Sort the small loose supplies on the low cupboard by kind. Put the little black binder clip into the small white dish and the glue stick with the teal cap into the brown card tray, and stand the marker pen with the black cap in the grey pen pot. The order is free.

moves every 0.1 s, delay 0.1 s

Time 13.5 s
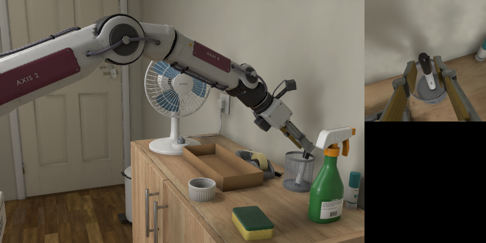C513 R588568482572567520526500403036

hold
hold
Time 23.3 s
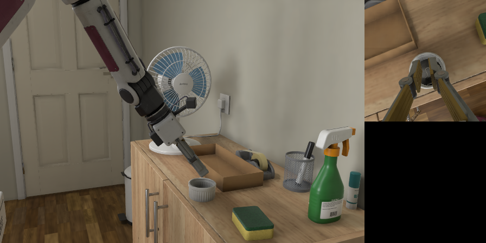C513 R514579463559579512518501402015

R552469493501507490512
R559475493500509489500
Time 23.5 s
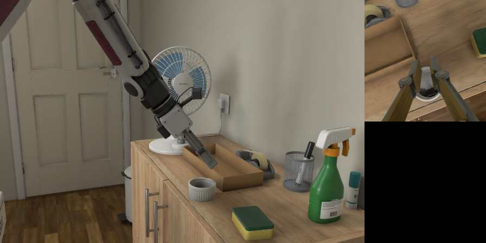C513 R524572462565576511515501401027

R563480492500510488506
R565483492500510487500
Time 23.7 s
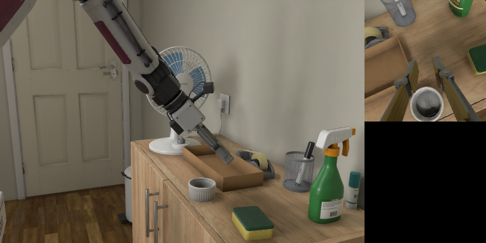C513 R534568460570571507509500400033

R566486492500509487500
R567488492500509486500
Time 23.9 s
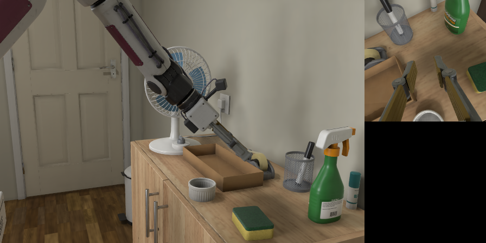C513 R542566459574568503505500400033

R567490492500509485500
R567494492500509485500
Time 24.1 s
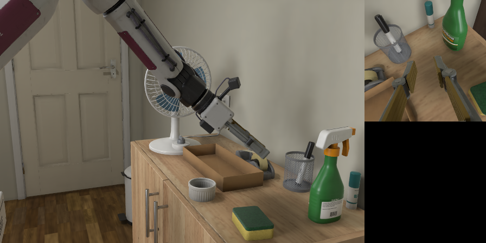C513 R554564458578562499500500400033

R567498492499509485500
R566503492499508486500
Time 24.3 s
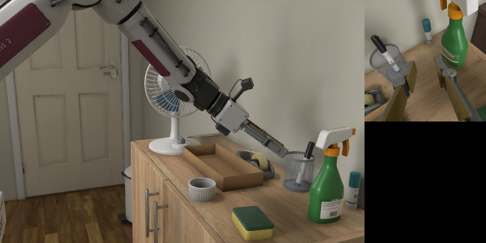C513 R568563456584554494493500400033

R565508492499507487500
R561515492499505490500
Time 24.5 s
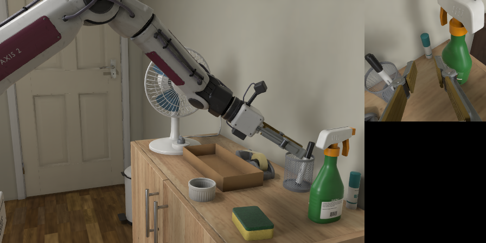C513 R579564454587548489488500401033

R555522493
R544523494500501496500
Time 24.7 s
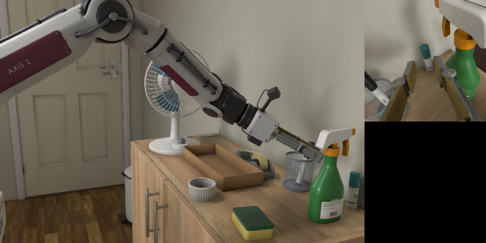C513 R589567453589544487485499401033

R533520497
R519513499
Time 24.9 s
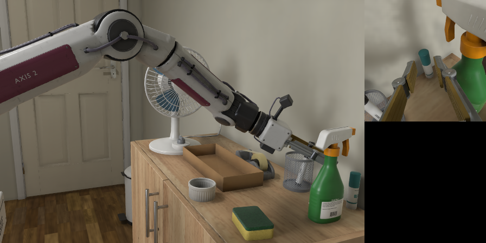C513 R594570452589543486485500401033

hold
R503502500
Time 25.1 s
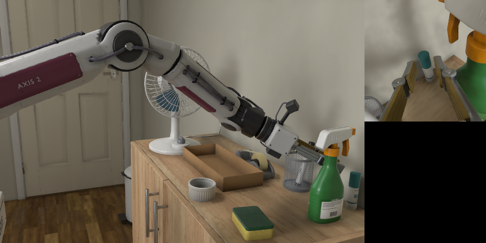C513 R597573452589543486485500401033

hold
hold
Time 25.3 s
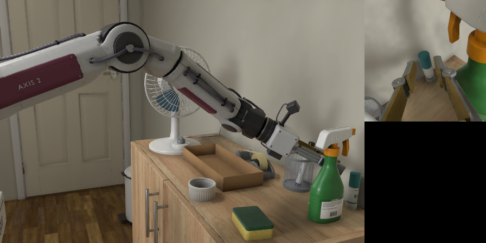C513 R597573452590542487485500401033

hold
R506505501
R512510501
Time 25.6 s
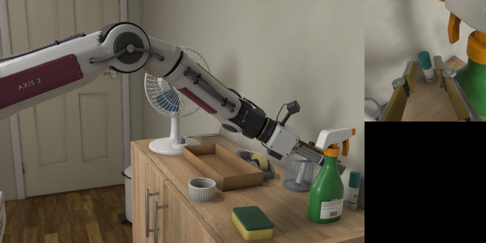C513 R597573452590542487485500401033

R518515500
R520515499
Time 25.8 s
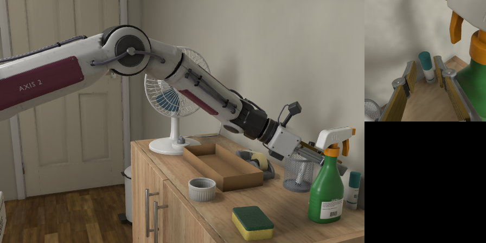C513 R599574452590542487485500401033

R517513498
R514510498
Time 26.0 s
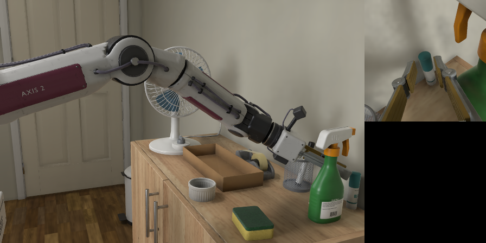C513 R602576452589543487485500401033

R511507498
R509506499
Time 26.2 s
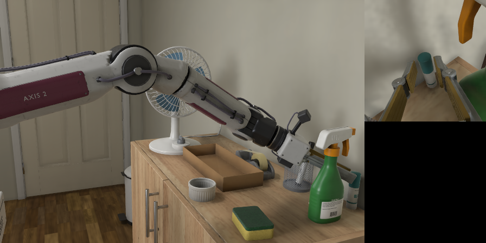C513 R605579451589543487485500401033

hold
hold
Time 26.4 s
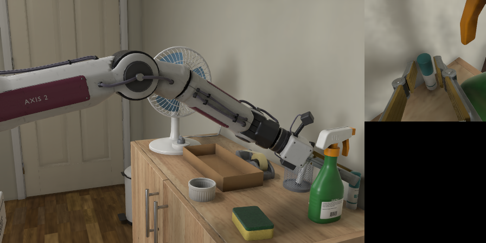C513 R607579451590542487485500401033

R501500500
hold
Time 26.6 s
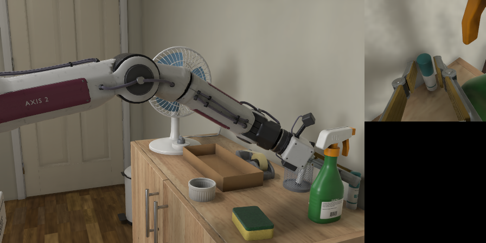C513 R607580451590542487485500401033

hold
R500500500500500500467
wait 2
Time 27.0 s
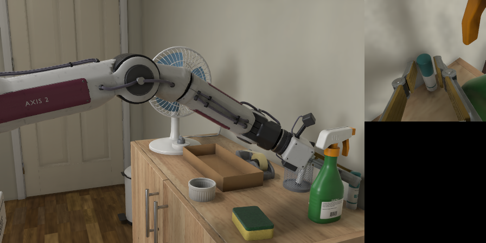C513 R607580451590542487485500401033

hold
hold
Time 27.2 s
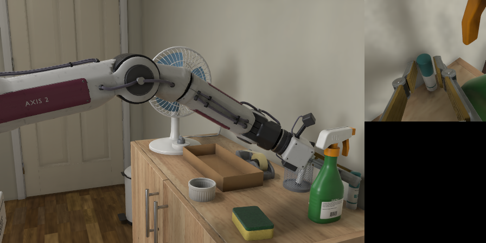C513 R607580451590542487485500401024

hold
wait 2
R492495501
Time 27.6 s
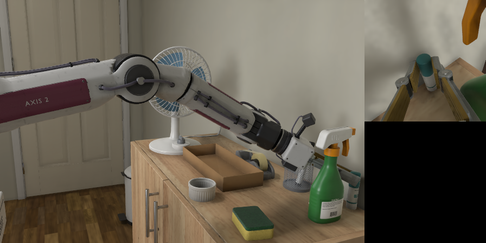C513 R607580451590542487485500401024

R483488503
R470479505
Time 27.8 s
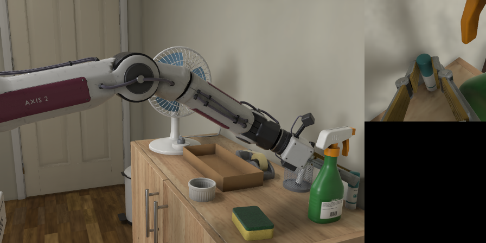C513 R605579451590542487486500401024

R461473506500499500500
R453473511500497500500
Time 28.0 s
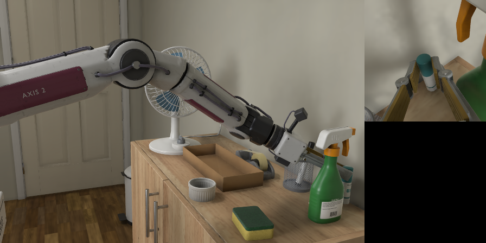C513 R601576452590542487486500401024

R448477518500495500500
R446483525500492501500
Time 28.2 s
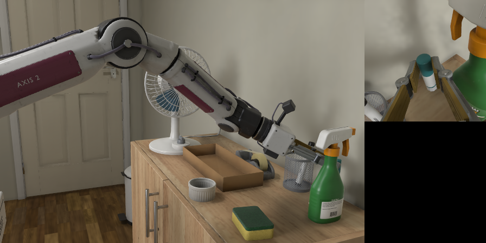C513 R591570455591541490489500401024

R447487528500490501500
R448490532499487501500
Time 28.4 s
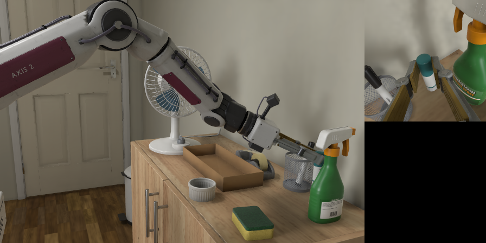C513 R584568459591541494493500400024

R449492535499486501500
R450492537500486501500
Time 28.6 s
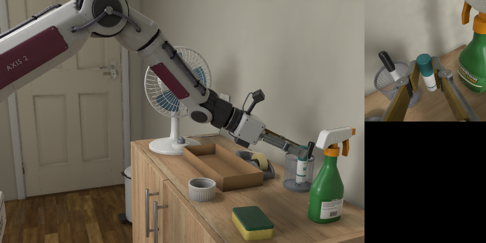C513 R573566465591542502502500400024

R450491538500486501500
R450491537500486501500
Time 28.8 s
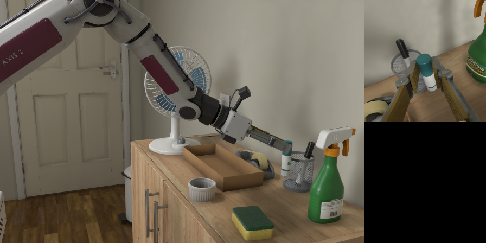C513 R567565470590542508508500400024

R449491537500485500500
R449493536500486500500
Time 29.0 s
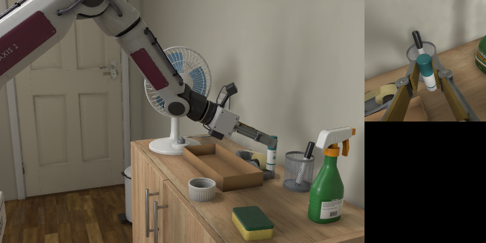C513 R558563477589542515517500401024

R449497535500487500500
R454507531500489500500
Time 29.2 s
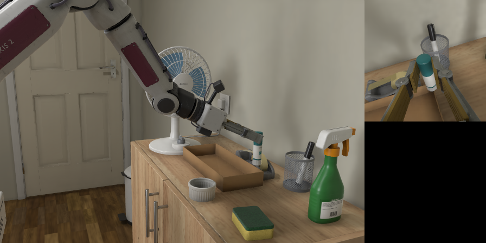C513 R547562484588542524526500404024

R460517526500492500500
R474525517
